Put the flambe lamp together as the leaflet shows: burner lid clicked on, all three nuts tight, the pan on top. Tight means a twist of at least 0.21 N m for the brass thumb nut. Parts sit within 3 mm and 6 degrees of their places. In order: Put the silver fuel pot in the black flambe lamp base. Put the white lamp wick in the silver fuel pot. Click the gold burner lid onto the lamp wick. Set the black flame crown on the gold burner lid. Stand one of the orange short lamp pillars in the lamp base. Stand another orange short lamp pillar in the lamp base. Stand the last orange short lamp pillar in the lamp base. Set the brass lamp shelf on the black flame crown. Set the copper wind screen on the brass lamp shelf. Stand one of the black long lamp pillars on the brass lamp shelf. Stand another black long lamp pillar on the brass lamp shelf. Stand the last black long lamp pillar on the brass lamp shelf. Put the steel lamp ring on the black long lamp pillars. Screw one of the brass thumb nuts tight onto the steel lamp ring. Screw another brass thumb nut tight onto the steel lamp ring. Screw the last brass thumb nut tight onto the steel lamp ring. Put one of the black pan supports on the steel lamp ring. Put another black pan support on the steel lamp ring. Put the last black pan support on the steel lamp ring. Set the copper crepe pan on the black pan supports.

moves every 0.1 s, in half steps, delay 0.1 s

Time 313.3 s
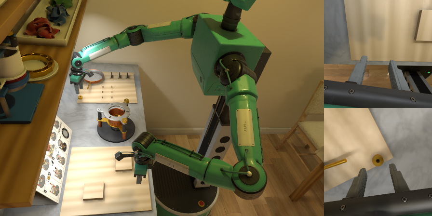C540 R410741545501600500484500401044e488657588 L513728393500600500502500600042e593651350

R502538501e499542492 L500536503e496544502
R502530501e498540496 L500530503e497542500
R502516501 L502516501
hold
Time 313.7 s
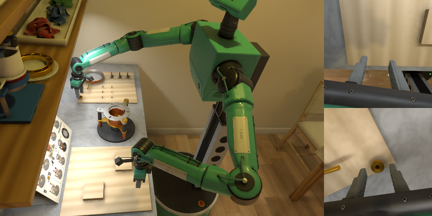C540 R410747545501600500484500401044e488664588 L512733392500600500502500600042e593659350

hold
R505500504
hold
hold
hold
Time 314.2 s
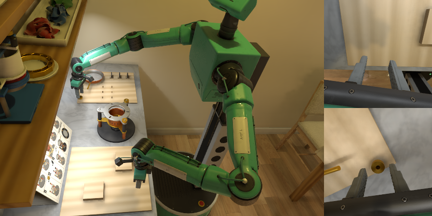C540 R410747545501600500484500401044e488664588 L512733393500600500502500600042e593658350

R502500501
R503504502
R503506502
R503508502
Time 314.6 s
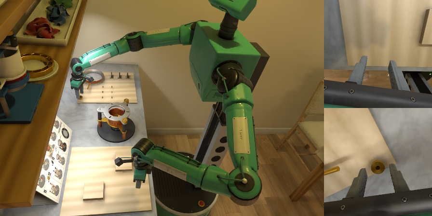C540 R410748545501600500484500401044e488665588 L512733393500600500502500600042e593658350

R504512501
R504514501
R503512502
R502510504
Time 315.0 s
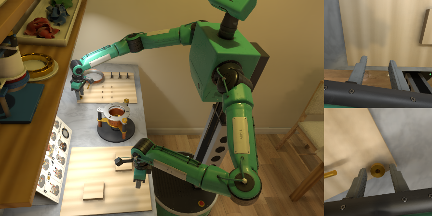C540 R410751545501600500484500401044e489666586 L512733392500600500502500600042e593658350

R502510504
R502508501
hold
R504500501
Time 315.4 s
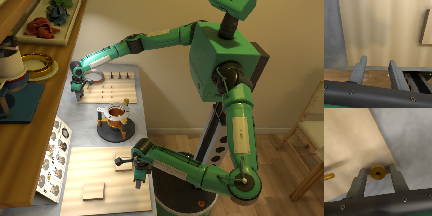C540 R410753545501600500484500401044e489667585 L512733392500600500502500600042e593658350

R503500502499500502460
R503498502499500502460
R503498502500500500471
hold
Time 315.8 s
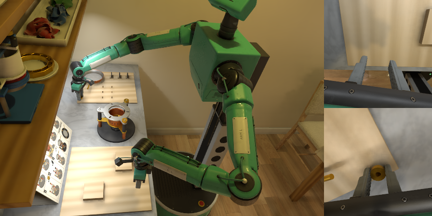C540 R410753545500600500484500401027e489667586 L512733393500600500502500600042e593658350

hold
hold
R502492501
R502488501
R503480502
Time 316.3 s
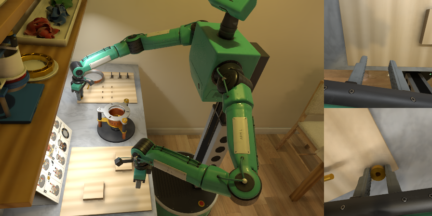C540 R410752545500600500484500401027e489667586 L512733393500600500502500600042e593658350

R504470501
R504460501
R506454499
R510446493500496500500
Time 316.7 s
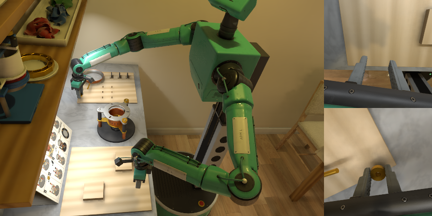C540 R411746545500600500484500401027e488664590 L512733393500600500502500600042e593658350

R520442487500492500500
R529446474498484499500
R538452466498476499500e495478514
R544462458500470500500
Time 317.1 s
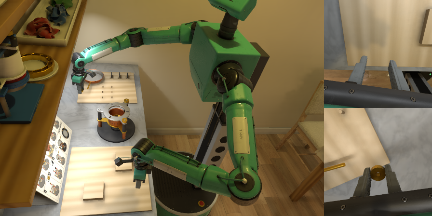C540 R415734540500600500493500400027e488659596 L513733393500600500502500600042e593659350

R544470453500468500500
R546476452500468497500
R545476456500468497500
R543476459500466500500
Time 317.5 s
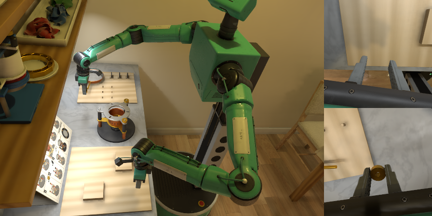C540 R426727528501600500520500402027e488657596 L512733392500600500502500600042e593659350

R539476461500466500500
R539476464500468500500
R539476464498468499500e493486490
R540476463498466499500
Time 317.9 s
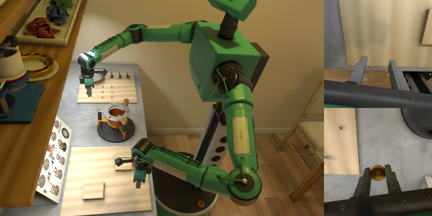C540 R434723520500600500544500410027e487654596 L512734393500600500502500600042e593659350

R541476461500466500500
R538476456500468500500
R536478452500468500500
R534478448500468500500
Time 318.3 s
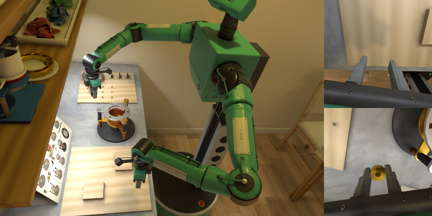C540 R441718511500600500563500422027e485652591 L513733393500600500502500600042e593659350

R532480447500468500500
R530480445498470499500
R527482450498476499500
R523484455500482500500
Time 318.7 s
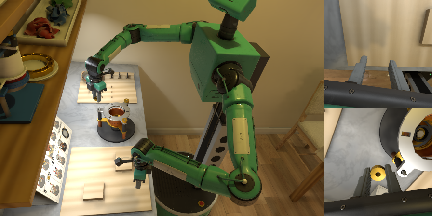C540 R447714499501600500579500439027e484651583 L512733392500600500502500600042e593659350

R521488461500488500500
R518494469
R512498477
R508504486e497498483
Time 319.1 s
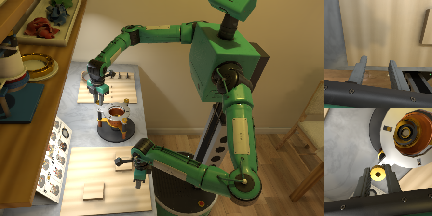C540 R451713490501600501584500445027e483651577 L512733392500600500502500600042e593659350

R506508492499500502500
R504510498
R503506502
R502502504
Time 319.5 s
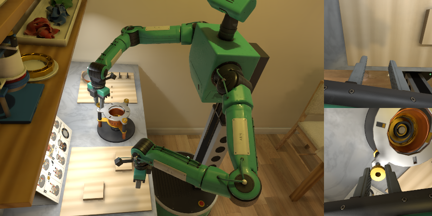C540 R452715488500600500584500445027e483651576 L512733392500600500502500600042e593659350

hold
hold
R503500502
hold
R503502502
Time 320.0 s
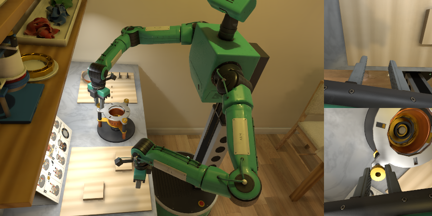C540 R452715488500600500584500445027e483652576 L512733392500600500502500600042e593659350

R503504502
R503504502
R502504501
R502506501
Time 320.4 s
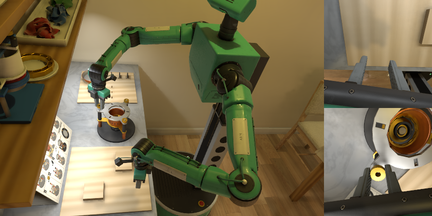C540 R452717488500600500583500445027e483652576 L512733392500600500502500600042e593659350

R503506502
R503504502
R502506501
R502506501
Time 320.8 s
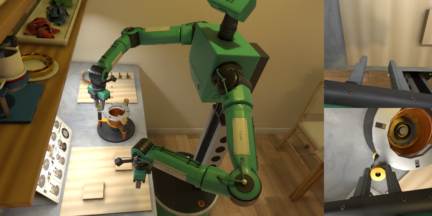C540 R452719488500600500584500445027e483653576 L512733393500600500502500600042e593659350

R503504502
R503500502
hold
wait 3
R503502502500510500500
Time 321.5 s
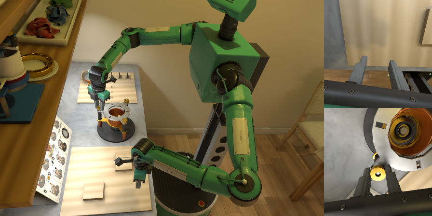C540 R452719488500600500583500445027e483654576 L512733392500600500502500600042e593659350

R503502502500522500500
R504502501500540500500
R504502501500558500500
R503502502500578500500
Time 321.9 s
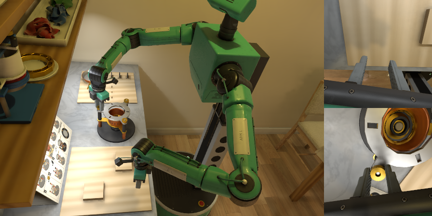C540 R452719488500600500564500423027e483655576 L512733393500600500502500600042e593659350

R503502502500592500500e504512495
R503502502500602500500
R503502502500606500500
R503502502500606500500
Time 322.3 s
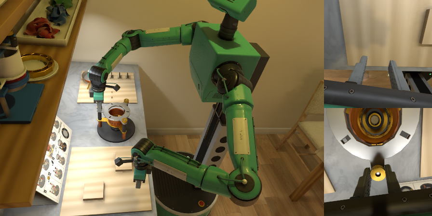C540 R452719488500600500496500400027e484658576 L513733392500600500502500600042e593659350

R503500502500608500500e504516495
R503500502500608500500
R503500502500606500500
R503500502500606500500
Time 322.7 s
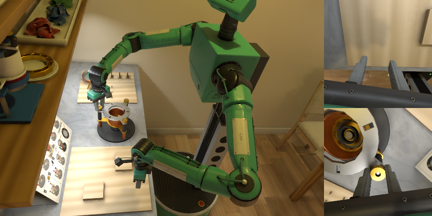C540 R452719488500600500419500442027e485662576 L512733392500600500502500600042e593659350

R503500502500608500500e508518493
R503500502500606500500
R503500502500606500500
R503500502500606500500
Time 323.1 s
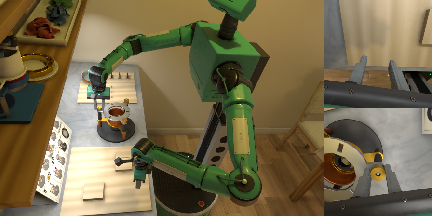C540 R452719488500600500402500519027e487666575 L512734392500600500502500600042e593659350

R505500504500606500500e508520493
R505500504500606500500
R505500504500606500500
R505500504500606500500
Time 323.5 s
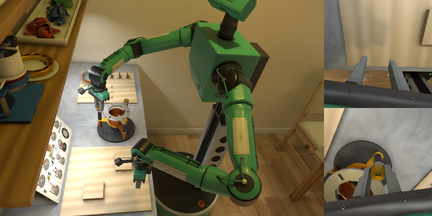C540 R452719488500600500437500578027e489671574 L512734392500600500502500600042e593659350

R505500504500606500500e510522490
R505500504500606500500
R506500502500606500500
R506500502500606500500
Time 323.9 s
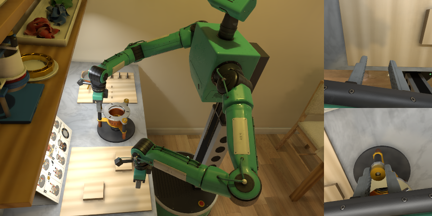C540 R452719488499600500523500597027e492676572 L512733392500600500502500600042e593659350

R506500502500606500500
R506500502500606500500e513524482
R506500502500606500500
R506500502498604499500
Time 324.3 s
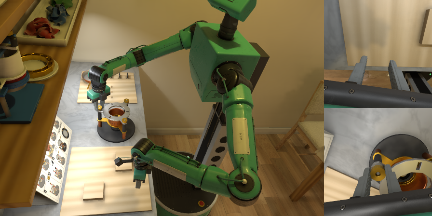C540 R452719488499600501580500559027e495682569 L512733392500600500502500600042e593659350

R504500501498598499500
R504500501500584500500e513520482
R504500501500568500500
R504500501498548499500
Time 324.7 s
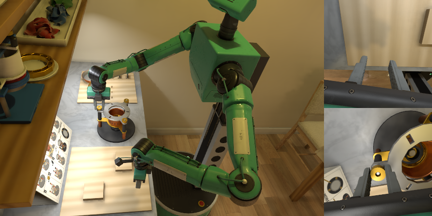C540 R452719488500600501600500499027e498687566 L512733393500600500502500600042e593659350

R504500501500530500500
R504500501500514500500
hold
hold
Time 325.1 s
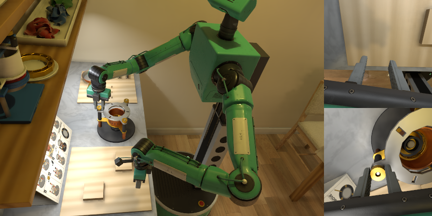C540 R452719488500600501599500485027e499689565 L512733393500600500502500600042e593659350

R504500501500498500515
R504500501500498500511
hold
hold
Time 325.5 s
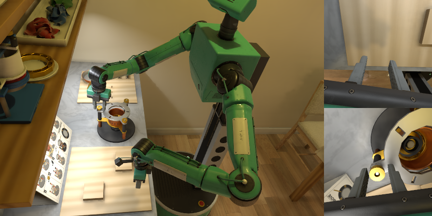C540 R453720488500600501599500486038e499689565 L513733392500600500502500600042e593659350

hold
R500498503498490499500
R500498503500476500500
R502498504500454500500
R502498504500434500500
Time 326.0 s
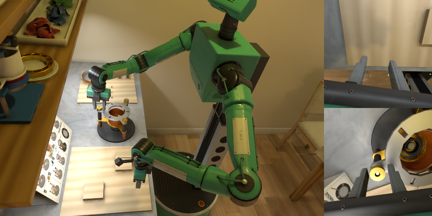C540 R452720488500600501600500505038e498688566 L512733392500600500502500600042e593659350

R500498503499416502500e481472516
R500498503499404502500
R500498503500398500500
R503498502500398497500
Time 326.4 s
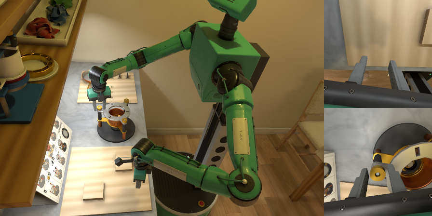C540 R452720488499600501580500561038e495682570 L512733393500600500502500600042e593659350

R502496501498398499500e482468511
R503498502500396500500
R502496504500396500500
R500496503500398500500
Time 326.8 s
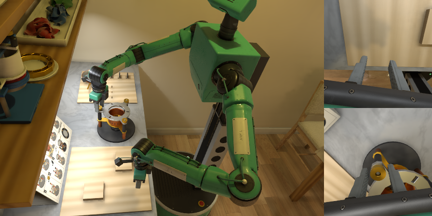C540 R452720488499600501513500599038e491676573 L512733392500600500502500600042e593659350

R502498501500398500500
R502498501500398500500e488472503
R502498501498396499500
R502496501500396500500
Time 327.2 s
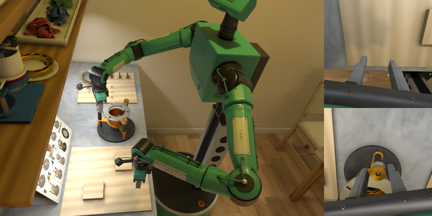C540 R452720488499600500440500580038e489670574 L512733392500600500502500600042e593659350

R503498502500398500500
R503498502500398500500
R502498504500398500500e490474500
R502498504500396500500
